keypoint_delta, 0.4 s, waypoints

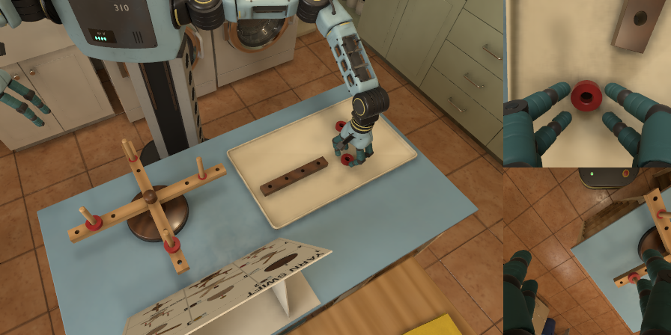R -527 582 526, 0 100 0, 100 0 -6, 112, tips 19 -66 131, 19 66 131, -19 66 131, -19 -66 131. L 297 853 610, 0 100 0, -67 0 74, 35, tips 18 26 131, 19 -25 131, -19 -25 131, -19 25 131. Base. Camera 1689, 0 83 55, 100 -1 0

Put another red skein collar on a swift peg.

R500500500500500500500500500 L499517500504499497498499503t500500500i500500500m500500500r500500500 B500500500
